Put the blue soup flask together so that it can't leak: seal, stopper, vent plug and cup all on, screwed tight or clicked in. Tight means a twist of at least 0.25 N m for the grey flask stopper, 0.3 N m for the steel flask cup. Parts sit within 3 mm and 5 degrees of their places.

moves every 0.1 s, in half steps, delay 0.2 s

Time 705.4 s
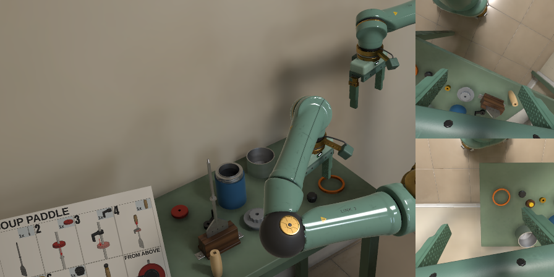C536 R588724595501600501429501430110e655673622 L537730511503600499426501433110e515699446

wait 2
L500502502
L497506505501502502500
L493512511503504503500
R502498499 L490516514503506503500
L486520517505508505500
L483524520506510508500
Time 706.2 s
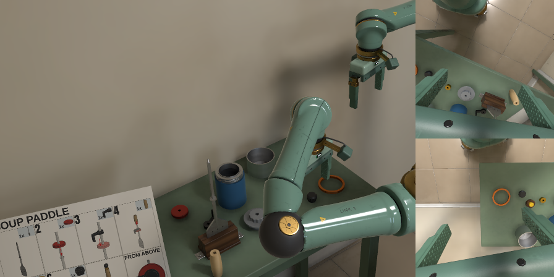C536 R588724595501600501429501430110e655673622 L536731512502600500425501434110e515700447

L482530524508512508500
L479534528508514510500
L478538532509516513500
L475542535511518515500e498526508
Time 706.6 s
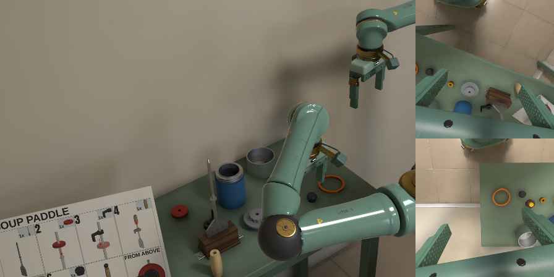C536 R588724595501600501429501430110e656673622 L532737516497600504420500439110e514704448

L473546537513520515500e501528506
L472546539512522517500
L472548540514524520500
L471550542513528524500
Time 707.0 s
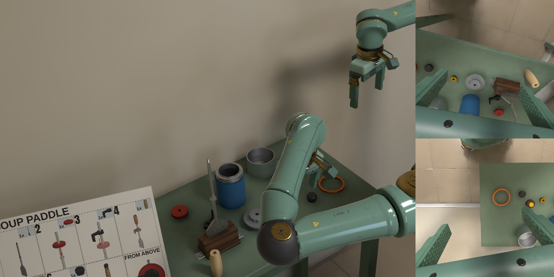C536 R588724595501600501429501430110e656673622 L527745523489599511414496450110e514710450

L472552540514530526500
L472550540514532528500
L474548539513534532500e512552495
L478546538512536536500e514556491
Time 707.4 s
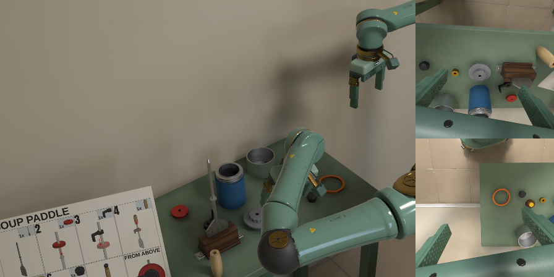C536 R588724595501600501429501430110e656673622 L521756532477595523407486467110e514718451

L481544537511538538500e517556488
L484542531510540542500e521554480
L489538528508542545500e526556479
L496532524507542549500e528554478
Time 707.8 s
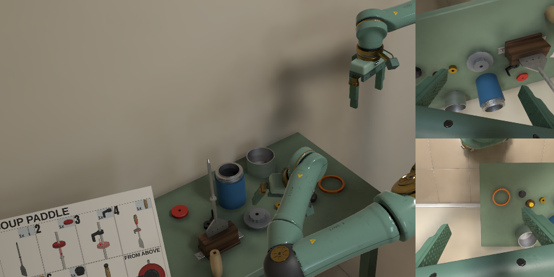C536 R588724595501600501429501430110e656673622 L516766540464585537407465489110e517729450

L502526519504542552500e533552475
L507522512501540554500e536550470
L515516508500540558500e539546468
L524512504498540561500e541542465
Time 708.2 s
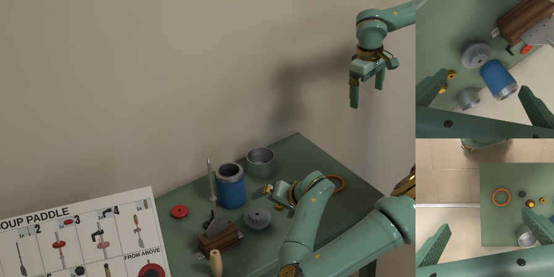C536 R588724595501600501429501430110e656673622 L515773545451569553424436513110e522740446

L529508499495540563500e544538463
L535506492491538564500e547534460
L542504488491536564500e549528460
L548502487488534565500e549524460
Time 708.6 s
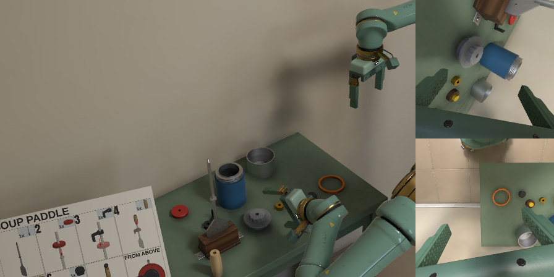C536 R588724595501600501429501430110e656673622 L520776546444548567463413532110e530749439

L553500484486532565500e549520460
L558500481486530565500e547514460
L561498478487530563500e547508458
L565500477485530562500e547504460
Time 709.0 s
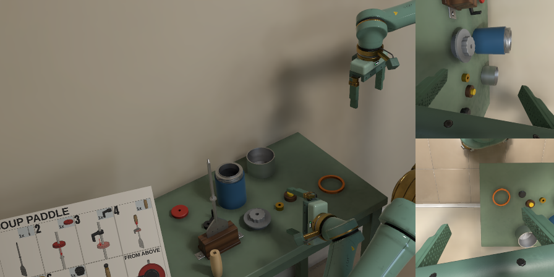C536 R588724595501600501429501430110e656673622 L530777544444528578515411543110e540754431

L565500477483528560500e544500461
L565502477484526558500e541498465
L563502476485524554500e539496468
L561502478486522550500e536494470
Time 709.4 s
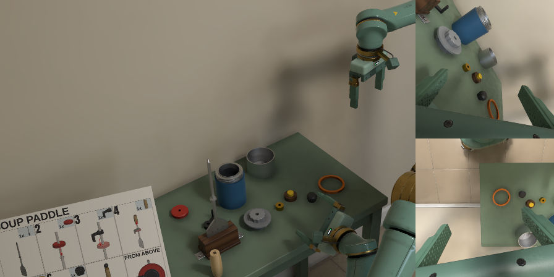C536 R588724595501600501429501430110e656673622 L543778539452514587560433544110e550755422

L559504479487520546500e533492475
L554504480489520545500e528490476
L550506481491518539500e526490479
L544506482490516533500e521488480
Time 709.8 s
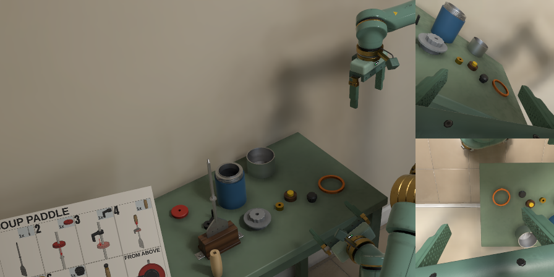C536 R588724595501600501429501430110e656673622 L556779534463509592586465538110e557754416

L539504485491514529500e518490486
L532502487492512525500e515490487
L525502490495510519500e513492489
L518502492497506514500
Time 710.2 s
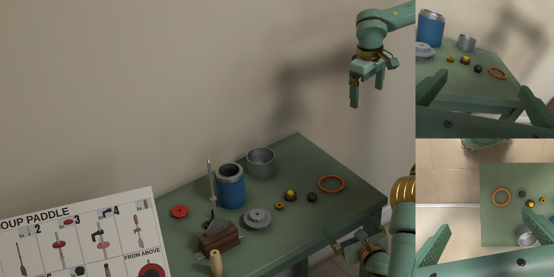C536 R588724595501600501429501430110e656673622 L565780530472507596595491529110e562751412

L512502495498504508500
hold
hold
hold
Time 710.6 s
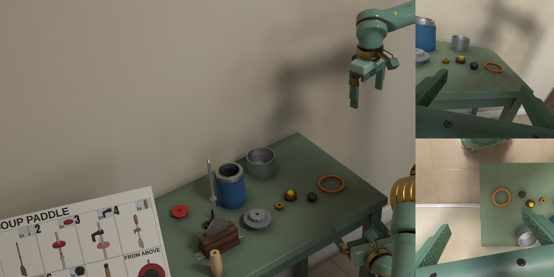C536 R588724595501600501429501430110e656673622 L569781528476507597597503524110e564750410

B501501500
B503503500
B508508501
R498500500 B513513501
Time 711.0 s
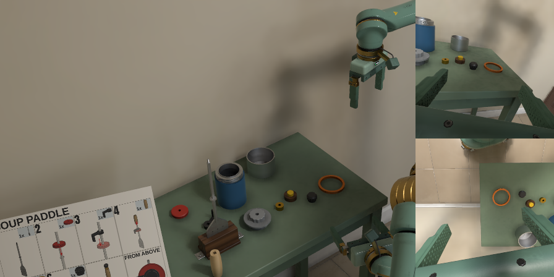C536 R588724595501600501429501430110e655673622 L569781528476507597597503524110e564750410

B517518502
B521522502
B524525502
B527528502
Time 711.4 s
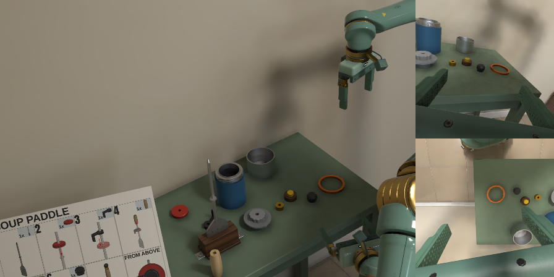C536 R579724595501600501429501429110e648673622 L561781528476507597597503524110e557750410

B529531503
B531532503
B531532503
B531532503
